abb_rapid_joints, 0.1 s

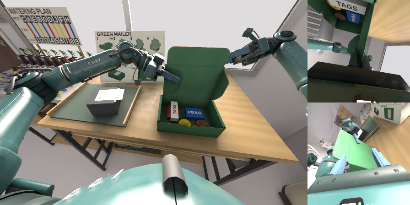R joints 83 34 -54 43 140 -105 147, 554 -198 215, -25 93 -27, 75 1 -66, 76. L joints 84 37 -75 95 -51 49 -45, 484 -26 163, -1 -91 -41, 100 0 -2, 10. Torso joints 257. Base. Head 8 43. Camera 112 12 370, 72 10 -68, 14 -99 0
T_ROB_R: MoveAbsJ [83.2,34.2,-53.9,43.5,139.7,-105.3,146.9], vmax, fine, tool0;
T_ROB_R: g_MoveTo 75.8;
T_ROB_L: MoveAbsJ [83.9,36.7,-75.0,94.6,-51.4,48.7,-45.1], vmax, fine, tool0;
T_ROB_L: g_MoveTo 9.8;
Set_torso [257.0];
Set_base [0.0,0.0,0.0];
Set_head [8.1,43.0];

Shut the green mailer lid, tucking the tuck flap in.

T_ROB_R: MoveAbsJ [82.9,32.4,-56.2,44.9,143.9,-102.5,156.4], vmax, fine, tool0;
T_ROB_R: g_MoveTo 84.5;
T_ROB_L: MoveAbsJ [83.7,36.7,-75.0,94.6,-51.4,48.7,-45.4], vmax, fine, tool0;
T_ROB_L: g_MoveTo 0.2;
Set_torso [258.3];
Set_base [0.0,0.1,0.0];
Set_head [7.9,42.9];
